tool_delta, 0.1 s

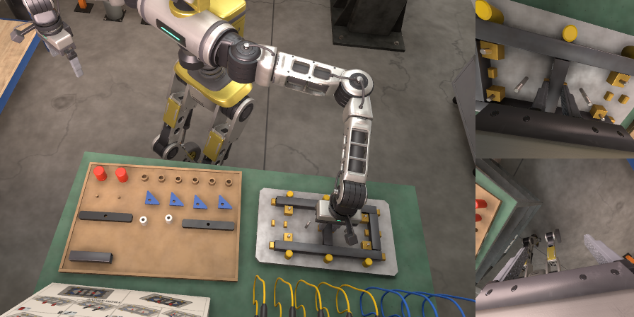R -461 806 804, 0 100 0, -75 0 66, 110. L 315 987 378, 0 100 0, -100 0 9, 24. Base. Camera 1032, 5 85 52, 100 -6 0

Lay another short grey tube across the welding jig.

R500500500 L500500500500500500515 B500500500
